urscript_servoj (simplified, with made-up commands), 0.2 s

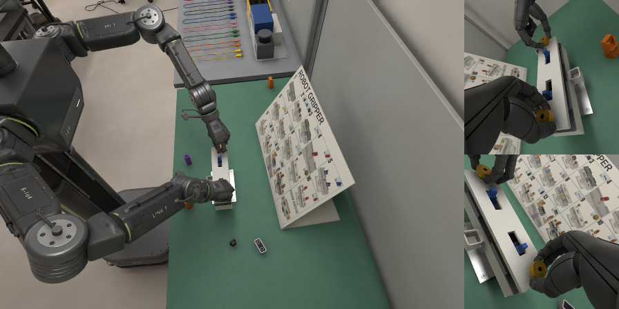R joints 95 53 -122 100 63 -30 38, 553 -220 124, -2 -1 -100, 89 45 -2, 17, tips 11 26 104, 20 56 105, 5 55 105, -8 34 50, -18 33 45. L joints 92 18 -119 83 96 -26 -1, 551 -22 124, 0 3 -100, -45 89 3, 16, tips 15 -25 104, 20 -53 105, 4 -54 104, -8 -33 50, -18 -34 45. Torso joints 803. Base. Camera 614 -592 912, -2 56 -83, 100 -7 -7
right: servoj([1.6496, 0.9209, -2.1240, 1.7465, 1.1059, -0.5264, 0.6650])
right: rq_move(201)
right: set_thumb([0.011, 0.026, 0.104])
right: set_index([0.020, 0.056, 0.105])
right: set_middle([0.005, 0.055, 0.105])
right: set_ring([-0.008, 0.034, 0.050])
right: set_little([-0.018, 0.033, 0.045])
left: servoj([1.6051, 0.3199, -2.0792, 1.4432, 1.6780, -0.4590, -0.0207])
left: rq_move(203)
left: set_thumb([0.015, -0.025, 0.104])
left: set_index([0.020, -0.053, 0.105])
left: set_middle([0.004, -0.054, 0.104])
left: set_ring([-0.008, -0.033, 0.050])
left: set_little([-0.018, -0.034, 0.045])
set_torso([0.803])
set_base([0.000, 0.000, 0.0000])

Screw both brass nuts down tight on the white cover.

right: servoj([1.5328, 0.8822, -1.9718, 1.8435, 0.7192, -0.9578, 1.4379])
right: rq_move(248)
right: set_thumb([0.014, 0.039, 0.099])
right: set_index([0.018, 0.047, 0.102])
right: set_middle([0.005, 0.048, 0.102])
right: set_ring([-0.009, 0.034, 0.049])
right: set_little([-0.018, 0.033, 0.044])
left: servoj([1.3916, 0.2823, -1.7392, 1.1286, 2.0704, -0.9028, -1.0505])
left: rq_move(250)
left: set_thumb([0.012, -0.040, 0.100])
left: set_index([0.019, -0.046, 0.102])
left: set_middle([0.005, -0.047, 0.102])
left: set_ring([-0.008, -0.034, 0.048])
left: set_little([-0.018, -0.034, 0.044])
set_base([0.000, 0.000, 0.0002])
